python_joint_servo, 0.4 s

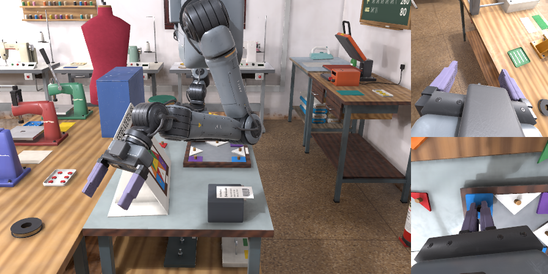R joints -13 79 -91 133 27 -60 -19, -5 -335 905, -1 -15 -99, -100 5 0, 11. L joints -24 -5 42 135 -1 -64 16, 306 564 1096, 49 59 -64, 77 -64 0, 94. Torso joints 596. Base. Camera 202 1301 1489, -14 -93 -34, -99 15 0
right.servo_j([-0.222, 1.376, -1.590, 2.323, 0.478, -1.053, -0.337])
right.gripper.move(0.011)
left.servo_j([-0.411, -0.090, 0.724, 2.348, -0.011, -1.122, 0.276])
left.gripper.move(0.094)
torso.move(0.596)
base.move(0.000, 0.000, 0.000)

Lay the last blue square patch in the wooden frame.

right.servo_j([-0.228, 1.326, -1.601, 2.320, 0.556, -1.088, -0.411])
right.gripper.move(0.000)
